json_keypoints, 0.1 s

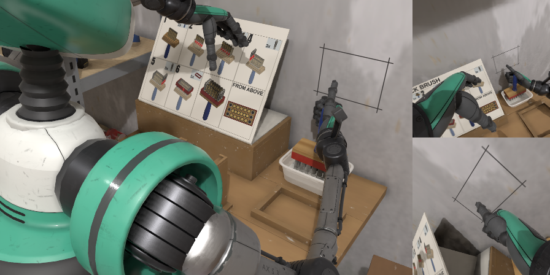R 693 -97 209, 30 95 5, 95 -31 9, 0, tips 65 95 80, 22 45 68, 5 44 69, -11 41 69, -28 43 70. L 529 35 357, 18 -35 -92, -98 1 -20, 96, tips 15 12 123, 21 -104 125, 4 -106 126, -12 -107 122, -28 -105 102. Base. Camera -203 -494 692, 66 54 -53, 63 -78 -1
{"right": {"points": [656.7, -210.8, 203.2, 683.6, -93.6, 208.5, 702.5, -99.7, 210.3], "thumb": [65.5, 95.0, 80.1], "index": [22.5, 45.1, 68.3], "middle": [4.6, 44.0, 69.3], "ring": [-11.3, 41.3, 69.3], "little": [-28.4, 43.5, 69.5]}, "left": {"points": [507.6, 77.3, 467.0, 472.4, 35.7, 345.4, 586.1, 34.0, 368.3], "thumb": [14.9, 12.4, 122.9], "index": [21.2, -104.0, 124.8], "middle": [3.7, -106.2, 125.6], "ring": [-12.5, -106.7, 121.6], "little": [-27.8, -104.6, 102.1]}, "base": [0.0, 0.0, 0.000]}

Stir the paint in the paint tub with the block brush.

{"right": {"points": [653.0, -202.6, 204.2, 680.1, -85.4, 208.9, 699.1, -91.5, 210.8], "thumb": [63.4, 96.3, 80.2], "index": [22.5, 45.4, 65.9], "middle": [4.7, 44.3, 66.7], "ring": [-11.3, 41.5, 66.7], "little": [-28.4, 43.5, 68.8]}, "left": {"points": [507.3, 77.2, 467.1, 472.1, 35.6, 345.5, 585.8, 33.9, 368.5], "thumb": [15.0, 12.2, 122.4], "index": [21.5, -105.6, 124.3], "middle": [3.7, -105.9, 125.6], "ring": [-12.6, -106.4, 121.7], "little": [-28.1, -104.3, 102.2]}, "base": [-0.1, 0.0, 0.000]}
